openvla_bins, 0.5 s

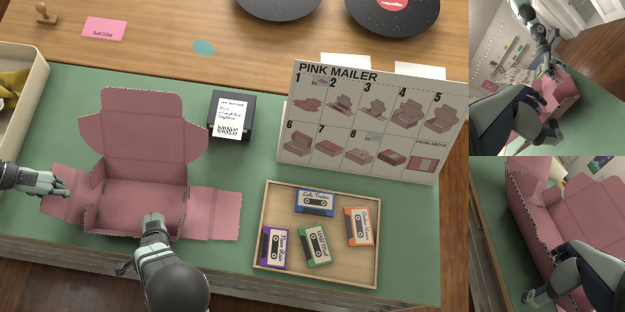R -199 197 1090, 0 43 90, -25 -87 42, 51, tips 14 -6 103, 13 79 106, 5 36 63, -8 34 55. L -424 98 1054, 25 38 89, -97 4 26, 19, tips 14 -17 90, 14 -61 92, 5 -36 62, -8 -34 56. Base. Camera 1100, 1 -38 -92

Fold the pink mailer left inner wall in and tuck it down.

128 128 128 128 128 128 176 127 125 128 128 131 127 128 128 128 128 128 128 128 128 128 128 128 128 57 128 128 128 128 128 128 128 128 128 128 128 128 128 128 128
